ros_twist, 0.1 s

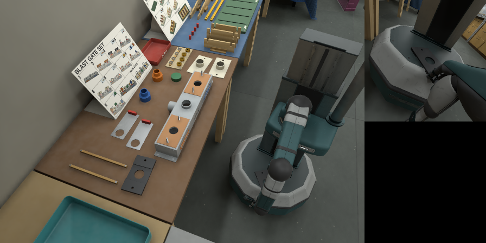R 304 11 270, -4 -26 -97, -99 17 0, 71, tips 15 -12 123, 15 105 124, 6 44 74. Base. Camera 1034 59 1801, -50 -39 -78, -57 82 -4

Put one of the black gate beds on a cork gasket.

twist: {linear: {x: -0.025, y: 0.059, z: 0.000}, angular: {x: 0.01, y: -0.01, z: 0.28}}
gripper: {position: 0.071}
thumb: {thumb_x: 0.000, thumb_y: 0.000, thumb_z: 0.000}
index: {index_x: 0.000, index_y: 0.000, index_z: 0.000}
middle: {middle_x: 0.000, middle_y: 0.000, middle_z: 0.000}
cmd_vel: {linear: {x: 0.000, y: 0.000}, angular: {z: 0.00}}
